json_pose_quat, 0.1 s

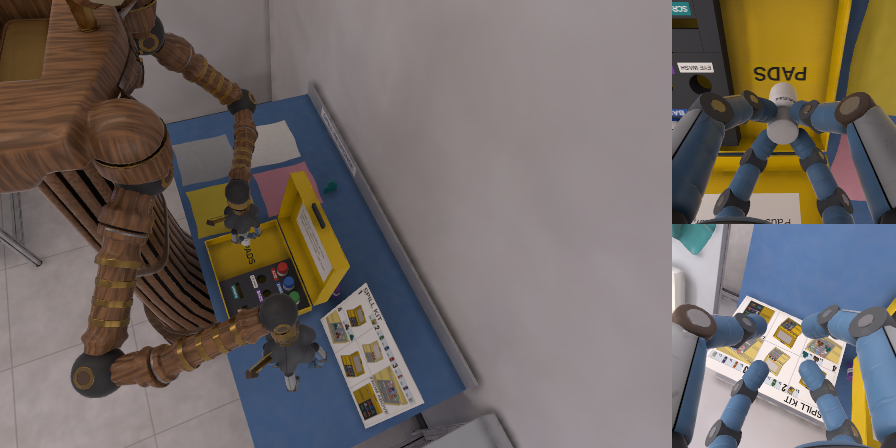R 359 -671 1289, 13 -23 -97, 28 94 -18, 52, tips 0 -36 179, 35 0 178, 0 36 179, -36 0 179. L 274 -103 1006, -1 1 -100, -82 58 1, 23, tips 0 21 178, 23 0 178, 0 -22 178, -20 0 179. Base. Camera 289 -859 2392, 21 46 -86, 97 -24 11
{"right": {"position": [0.359, -0.671, 1.289], "rotation": [0.078, 0.132, 0.983, -0.104], "gripper": 0.052, "thumb": [0.000, -0.036, 0.179], "index": [0.035, 0.000, 0.178], "middle": [0.000, 0.036, 0.179], "ring": [-0.036, 0.000, 0.179]}, "left": {"position": [0.274, -0.103, 1.006], "rotation": [0.000, -0.460, 0.888, 0.007], "gripper": 0.023, "thumb": [0.000, 0.021, 0.178], "index": [0.023, 0.000, 0.178], "middle": [0.000, -0.022, 0.178], "ring": [-0.020, 0.000, 0.179]}, "base": [0.000, 0.000, 0.000]}

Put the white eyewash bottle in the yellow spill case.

{"right": {"index": [0.036, 0.000, 0.178], "middle": [0.000, 0.035, 0.179]}, "left": {"position": [0.284, -0.150, 1.000], "rotation": [0.001, -0.460, 0.888, 0.000], "gripper": 0.009, "thumb": [0.000, 0.008, 0.171], "index": [0.002, -0.001, 0.167], "middle": [-0.001, -0.001, 0.167], "ring": [0.002, -0.001, 0.166]}}
